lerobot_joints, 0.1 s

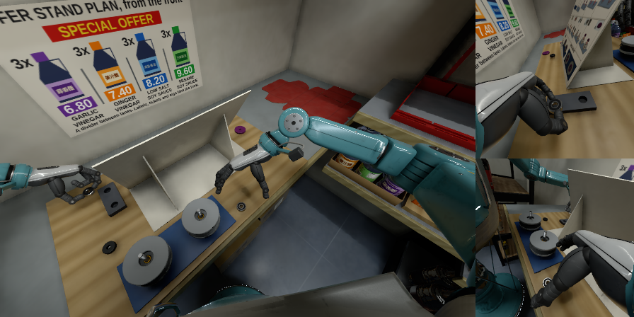R joints 64 41 -67 106 102 -67 -9, 363 -63 113, -45 13 -88, 29 96 0, 96, tips 15 -17 121, 21 111 121, 4 111 123. L joints 39 57 -28 68 105 -77 -37, 468 385 57, -28 -37 -88, -80 60 0, 14, tips 17 -25 106, 17 -65 108, 6 -44 67. Torso joints 352. Base. Camera 130 -13 525, 65 -11 -75, -16 -99 0
{"right_j1.pos": 63.7, "right_j2.pos": 40.8, "right_j3.pos": -66.9, "right_j4.pos": 106.2, "right_j5.pos": 101.6, "right_j6.pos": -66.7, "right_j7.pos": -9.4, "right_grip.pos": 100, "right_thumb_x.pos": 15.5, "right_thumb_y.pos": -17.2, "right_thumb_z.pos": 120.5, "right_index_x.pos": 21.0, "right_index_y.pos": 111.0, "right_index_z.pos": 121.1, "right_middle_x.pos": 4.0, "right_middle_y.pos": 111.4, "right_middle_z.pos": 122.7, "left_j1.pos": 39.0, "left_j2.pos": 57.0, "left_j3.pos": -27.7, "left_j4.pos": 68.4, "left_j5.pos": 105.0, "left_j6.pos": -77.4, "left_j7.pos": -37.0, "left_grip.pos": 15, "left_thumb_x.pos": 17.2, "left_thumb_y.pos": -25.0, "left_thumb_z.pos": 106.3, "left_index_x.pos": 17.5, "left_index_y.pos": -65.0, "left_index_z.pos": 107.5, "left_middle_x.pos": 6.3, "left_middle_y.pos": -43.8, "left_middle_z.pos": 66.5, "t1.pos": 352.2, "forward.pos": 0.0, "left.pos": 0.0, "turn_left.pos": 0.0}

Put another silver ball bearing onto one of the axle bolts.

{"right_j1.pos": 63.8, "right_j2.pos": 40.9, "right_j3.pos": -66.9, "right_j4.pos": 106.3, "right_j5.pos": 101.6, "right_j6.pos": -66.7, "right_j7.pos": -9.3, "right_grip.pos": 100, "right_thumb_x.pos": 14.8, "right_thumb_y.pos": -18.1, "right_thumb_z.pos": 120.3, "right_index_x.pos": 20.9, "right_index_y.pos": 110.9, "right_index_z.pos": 121.1, "right_middle_x.pos": 4.0, "right_middle_y.pos": 111.9, "right_middle_z.pos": 122.0, "left_j1.pos": 34.3, "left_j2.pos": 61.2, "left_j3.pos": -26.1, "left_j4.pos": 77.5, "left_j5.pos": 109.1, "left_j6.pos": -80.6, "left_j7.pos": -38.9, "left_grip.pos": 0, "left_thumb_x.pos": 17.2, "left_thumb_y.pos": -28.0, "left_thumb_z.pos": 105.4, "left_index_x.pos": 18.5, "left_index_y.pos": -59.5, "left_index_z.pos": 105.5, "left_middle_x.pos": 6.3, "left_middle_y.pos": -44.3, "left_middle_z.pos": 64.4, "t1.pos": 352.1, "forward.pos": 0.0, "left.pos": 0.0, "turn_left.pos": 0.0}
